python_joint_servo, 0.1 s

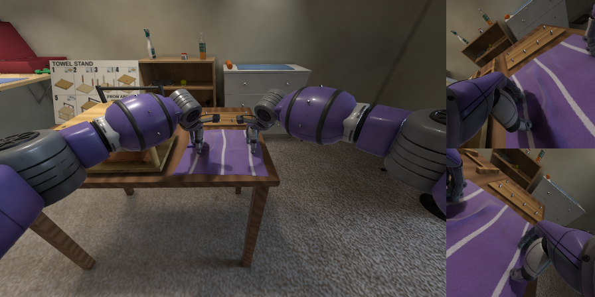R joints 131 24 -98 65 68 -56 48, 745 -108 15, 1 0 -100, 100 4 1, 49, tips 15 15 124, 21 79 126, 4 79 125, -12 79 121. L joints 123 21 -83 64 54 -67 53, 744 92 15, 1 0 -100, -100 -7 -1, 49, tips 15 -15 125, 21 -79 126, 4 -79 125, -13 -79 122. Torso joints 215. Base. Head 0 35. Camera 230 0 361, 82 0 -57, 0 -100 0
right.servo_j([2.281, 0.413, -1.713, 1.126, 1.179, -0.978, 0.835])
right.gripper.move(0.049)
right.move_thumb(0.015, 0.015, 0.124)
right.move_index(0.021, 0.079, 0.126)
right.move_middle(0.004, 0.079, 0.125)
right.move_ring(-0.012, 0.079, 0.121)
left.servo_j([2.141, 0.358, -1.442, 1.119, 0.934, -1.173, 0.921])
left.gripper.move(0.049)
left.move_thumb(0.015, -0.015, 0.125)
left.move_index(0.021, -0.079, 0.126)
left.move_middle(0.004, -0.079, 0.125)
left.move_ring(-0.013, -0.079, 0.122)
torso.move(0.215)
base.move(0.000, 0.000, 0.000)
head.move(0.000, 0.611)

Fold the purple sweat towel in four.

right.servo_j([2.275, 0.410, -1.713, 1.121, 1.177, -0.973, 0.834])
left.servo_j([2.134, 0.357, -1.444, 1.113, 0.930, -1.165, 0.920])
left.move_index(0.021, -0.079, 0.125)
left.move_middle(0.004, -0.078, 0.125)
head.move(0.002, 0.612)
